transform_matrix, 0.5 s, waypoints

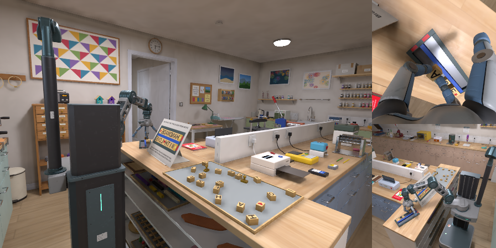R 372 -518 91, -1 1 -100, 95 -31 -1, 21, tips 0 -19 158, 114 0 146, 0 20 157, -118 0 144. Base. Camera -1111 191 417, 78 -61 -13, -61 -79 3
matrix: 0.310 0.951 -0.006 0.372 0.951 -0.310 0.011 -0.518 0.009 -0.009 -1.000 0.091; gripper: 0.021; thumb: 0.000 -0.019 0.158; index: 0.114 0.000 0.146; middle: 0.000 0.020 0.157; ring: -0.118 0.000 0.144
base: 0.000 0.000 0.000

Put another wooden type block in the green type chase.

matrix: 0.402 0.915 0.000 0.399 0.915 -0.402 -0.003 -0.548 -0.003 0.001 -1.000 0.070; gripper: 0.006; thumb: 0.000 -0.016 0.156; middle: 0.000 0.016 0.156
